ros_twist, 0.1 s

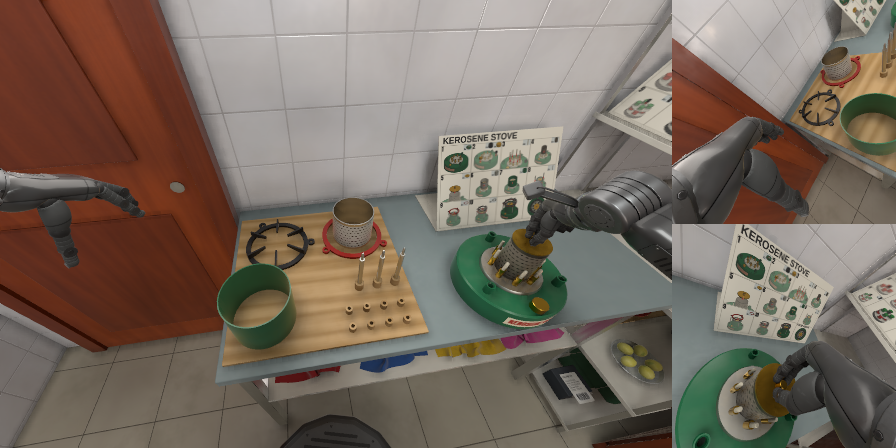R 501 -406 196, 3 -1 -100, 93 -36 3, 7, tips 15 35 124, 24 54 125, 6 60 125, -11 43 56, -22 42 51. L 332 416 313, 1 0 -100, -97 26 -1, 96, tips 15 12 123, 21 -106 124, 4 -106 125, -13 -107 122, -28 -104 102. Base. Head 5 45. Camera 71 7 632, 70 6 -71, 9 -100 0

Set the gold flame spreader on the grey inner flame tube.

right_twist: {linear: {x: 0.000, y: 0.000, z: 0.000}, angular: {x: 0.00, y: 0.00, z: 0.00}}
right_gripper: {position: 0.011}
right_thumb: {thumb_x: 0.000, thumb_y: -0.013, thumb_z: 0.001}
right_index: {index_x: -0.001, index_y: 0.016, index_z: 0.002}
right_middle: {middle_x: 0.000, middle_y: 0.000, middle_z: 0.000}
right_ring: {ring_x: 0.000, ring_y: 0.000, ring_z: 0.000}
right_little: {little_x: 0.000, little_y: 0.000, little_z: 0.000}
left_twist: {linear: {x: 0.000, y: 0.000, z: 0.000}, angular: {x: 0.00, y: 0.00, z: 0.00}}
left_gripper: {position: 0.096}
left_thumb: {thumb_x: 0.000, thumb_y: 0.000, thumb_z: 0.000}
left_index: {index_x: 0.000, index_y: 0.000, index_z: 0.000}
left_middle: {middle_x: 0.000, middle_y: 0.000, middle_z: 0.000}
left_ring: {ring_x: 0.000, ring_y: 0.000, ring_z: 0.000}
left_little: {little_x: 0.000, little_y: 0.000, little_z: 0.000}
cmd_vel: {linear: {x: 0.000, y: 0.000}, angular: {z: 0.00}}
head: {pan: 0.00, tilt: 0.00}
